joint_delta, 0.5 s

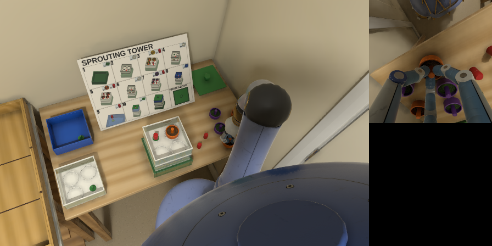R joints 37 20 -2 131 1 29 -71, 322 -215 41, 0 0 -100, 86 51 0, 7, tips 0 -10 146, 11 7 146, -10 6 146. Torso joints 543. Base. Camera -35 242 1047, 42 -27 -86, -41 -91 9

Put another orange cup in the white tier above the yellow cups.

R416335535526487640590493t500507496i490493494m509495494
